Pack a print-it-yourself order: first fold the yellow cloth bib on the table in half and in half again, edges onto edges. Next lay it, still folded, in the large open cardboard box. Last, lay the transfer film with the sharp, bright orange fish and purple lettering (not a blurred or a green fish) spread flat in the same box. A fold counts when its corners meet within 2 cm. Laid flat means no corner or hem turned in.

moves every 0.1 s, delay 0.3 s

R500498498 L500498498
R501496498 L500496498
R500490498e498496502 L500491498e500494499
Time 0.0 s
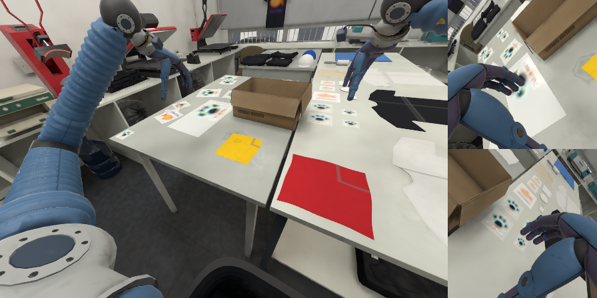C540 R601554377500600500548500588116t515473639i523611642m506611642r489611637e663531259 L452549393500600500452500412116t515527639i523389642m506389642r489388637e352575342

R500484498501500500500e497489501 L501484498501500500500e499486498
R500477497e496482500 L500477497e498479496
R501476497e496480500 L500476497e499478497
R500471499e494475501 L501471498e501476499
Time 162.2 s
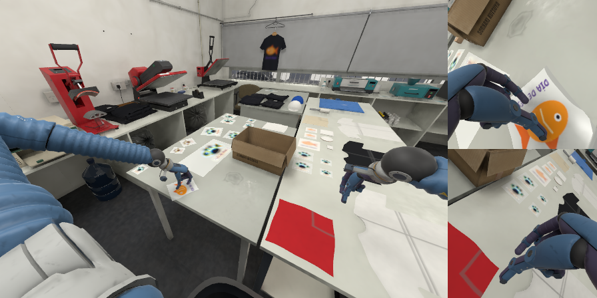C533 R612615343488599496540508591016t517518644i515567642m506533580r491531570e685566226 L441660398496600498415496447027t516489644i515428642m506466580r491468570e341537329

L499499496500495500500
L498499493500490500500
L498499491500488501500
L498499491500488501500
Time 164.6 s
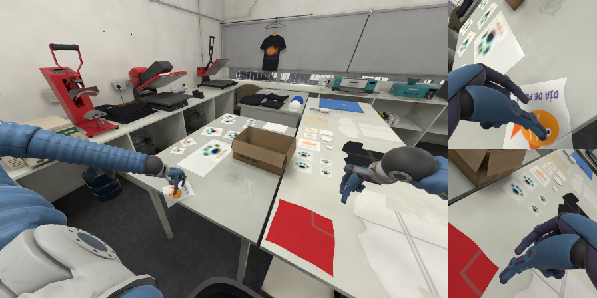C533 R612615344488599496540508591016t517518644i515567642m506533580r491531570e685567226 L439656389498600496455496411027t516489644i515428643m506466580r491468570e337535321

L501499499500504500500
L501499501500511500500
L500500504501517500500
L500501505501520500500
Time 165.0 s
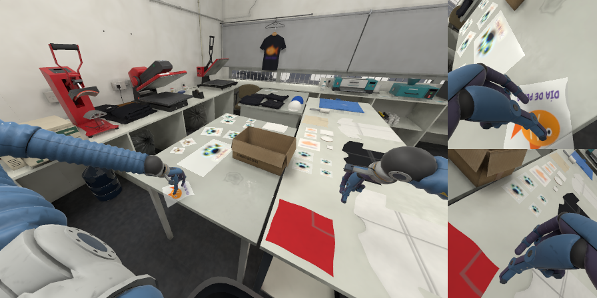C533 R612615344488599496540508591016t517518644i515567642m506533580r491531570e685567226 L439656389498600496454496411027t516489644i515428643m506466580r491468570e337535321

L500501504500521500500
L500501504500521499500e511488512
L501502504501519499500e509495511
L501505504501516499500e504504509
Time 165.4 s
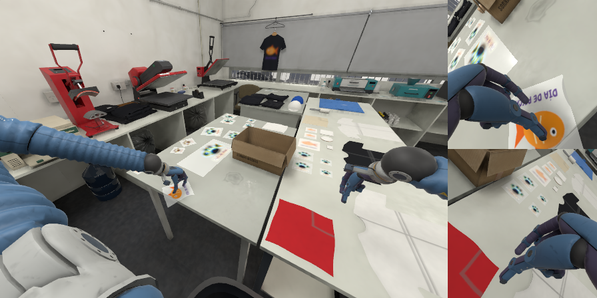C533 R612615344488599496540508591016t517518644i515567642m506533580r491531570e685567226 L439657391497600497433496426027t516489644i515428643m506466580r491468570e340529324

L500508502501512500500e503507509
L500508500
L500507499500502500500
hold
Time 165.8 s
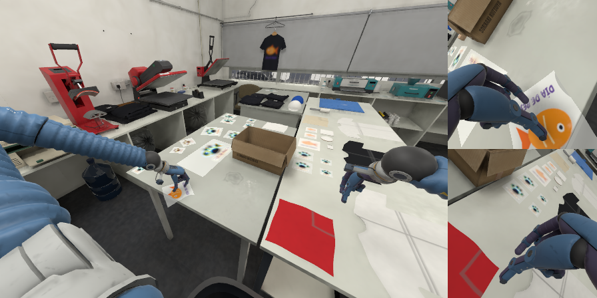C533 R612615343488599496540508591016t517518644i515567642m506533580r491531570e685566226 L439659393497600499416497445027t516489644i515428643m506466580r491468570e343528328

L499499498500499500500
L497499500500494500500
L495500503499489500500
L493500505500487500500
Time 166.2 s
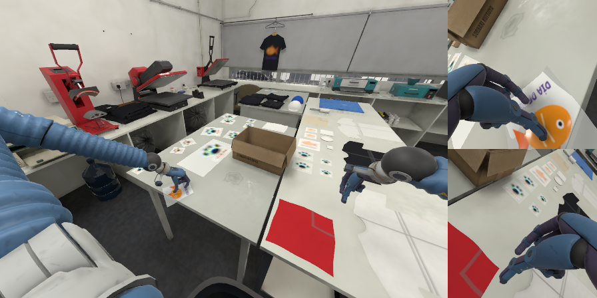C533 R612615343488599496540508591016t517518644i515567642m506533580r491531570e685567226 L439662394498600499415497448027t516489644i515429642m506466580r491468570e343530329

L492499505500487501500i500499500
L493499505500486500500
L493499505500486500500t498501500
L492499503501486501500
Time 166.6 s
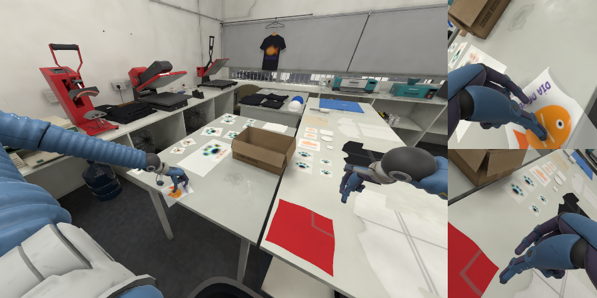C533 R612615344488599496540508591016t517518644i515567642m506533580r491531570e685567226 L436662396498600498423497436027t516489644i515428642m506466580r491468570e340533326

L491499502501486501500
L491499501500486501500
L490499501500486500500
L490499501500486500500
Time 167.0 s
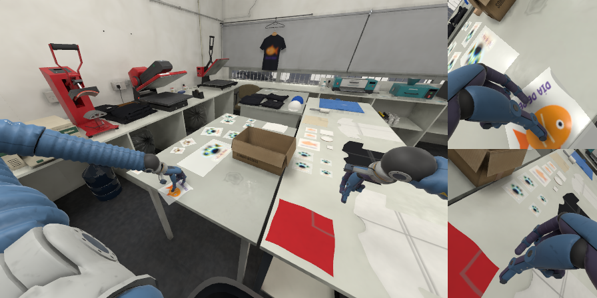C533 R612615344488599496540508591016t517518644i515567642m506533580r491531570e685567226 L433662398498600498438497422028t515489644i515428642m506466580r491468570e337537323

L491499501500487500500
L495499500501492501500
L498498499501497501500
L500495499
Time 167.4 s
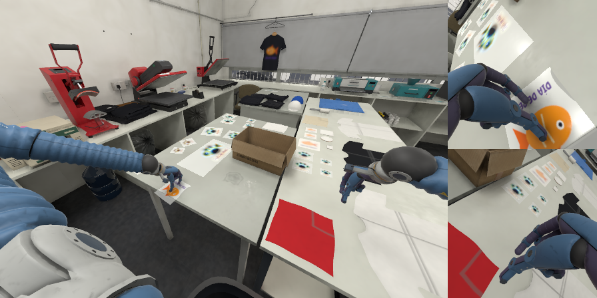C533 R612615344488599496540508591016t517518644i515567642m506533580r491531570e685567226 L429662399499600497455497411028t515489644i515428642m506466580r491468570e336538321

L500491499t498500499
L501484499500500500500t499500500
L501482499
L500487498
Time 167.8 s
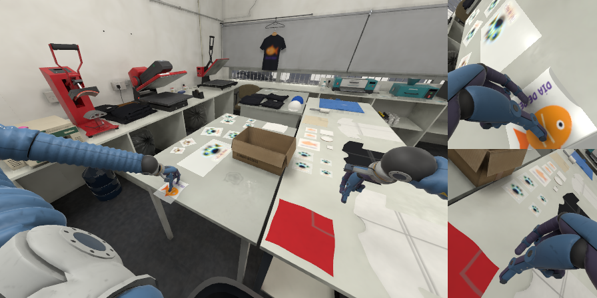C533 R612615344488599496540508591016t517518645i515567642m506533580r491531570e685567226 L428661399499600498459497409028t515489644i515428642m506466580r491468570e336537320

hold
Lt500500499
hold
hold
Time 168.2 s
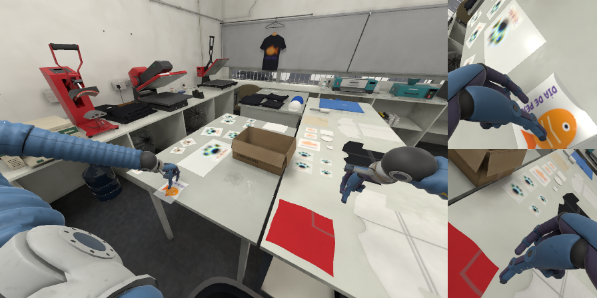C533 R612615344488599496540508591016t517518645i515567642m506533580r491531570e685567226 L428656399499600498459497409028t515489644i515428642m506465580r491468570e336533319

Lt499502500
Lt499502500
hold
hold
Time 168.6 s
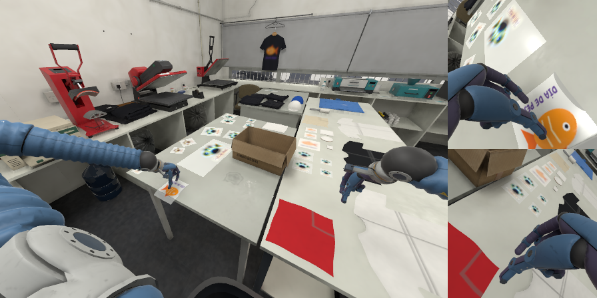C533 R612615344488599496540508591016t517518644i515567642m506533580r491531570e686567226 L428656399499600497459497409026t516487644i515428642m506465580r491468570e336533319

L498486495504501498500t499499500i500502500
L496475491509502496500t499497500i500503499
L493479486512502495500t500489501i501510498m501500497r500500497
L492490482513501494500t499498500i500502500m501500500r500501500e487498471
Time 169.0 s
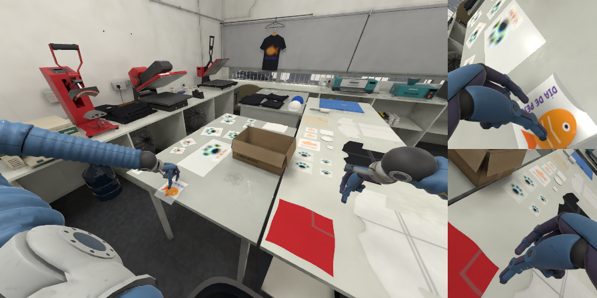C533 R612615343488599496540509591016t517518644i515567642m506533580r491531570e685567225 L428654398500600499459499409027t516489644i515428642m506465580r491468570e336531317

L490496480513501493500t499502500i500498501r500500501e487505470
L490498481513501494500m500501501e485511468
L491501481513501494500e485519468
L491503482513501494500e486520470
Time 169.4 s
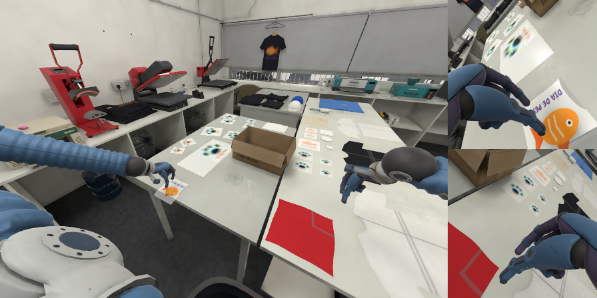C533 R612615344488599496540508591016t517518644i515567642m506533580r491531570e685567226 L425649393508598518458520411022t516485645i515432642m507465580r491469570e331528304

L492504481513502493500e488520472
L491504481514501493500e489521472
L491506481515501493500e490523474
L491508481516501492500e492525478
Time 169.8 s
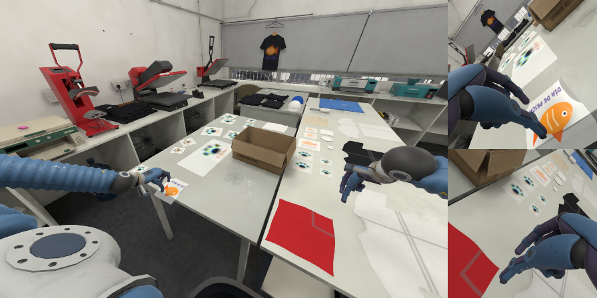C533 R612615344488599496540508591016t517518644i515567642m506533580r491531570e686566226 L422650387518592536459540418025t516487645i515430642m506465580r491468571e325535290

L490511480518500491500e494521488
L489514478521500489500e498520504
L490518478524501488500e503520529
L492521482525502488500e511523557
